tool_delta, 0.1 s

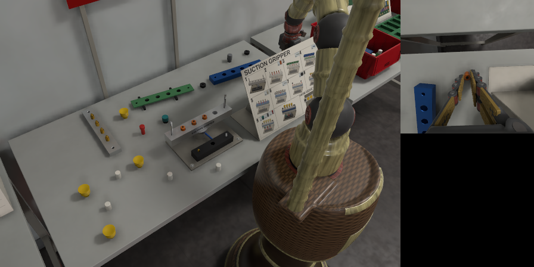R 404 978 1364, 1 100 0, 59 0 -80, 17. Base. Camera 1018, -1 72 69, 100 1 0

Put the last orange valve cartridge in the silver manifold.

R494498477500500504494 B500500500
